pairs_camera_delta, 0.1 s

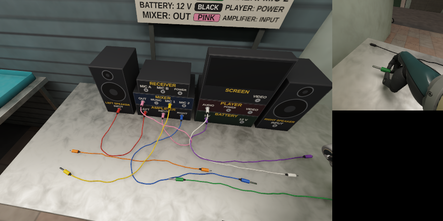R 688 329 536, 53 60 60, -9 74 -66, 1, tips 18 35 105, 18 58 107, 6 44 70, -10 40 62, -21 40 55. Base. Camera 652, 0 -67 -74

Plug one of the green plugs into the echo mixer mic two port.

position x=-29 y=-30 z=-15 rotation rx=+2.4 ry=-5.4 rz=-5.2 grip=-1 thumb thumb_x=+0 thumb_y=+7 thumb_z=-3 index index_x=+1 index_y=-8 index_z=-3 middle middle_x=+0 middle_y=+0 middle_z=-3 ring ring_x=+0 ring_y=+0 ring_z=-3 little little_x=+0 little_y=+0 little_z=-1 | base forward=+0 left=+0 turn_left=+0.0
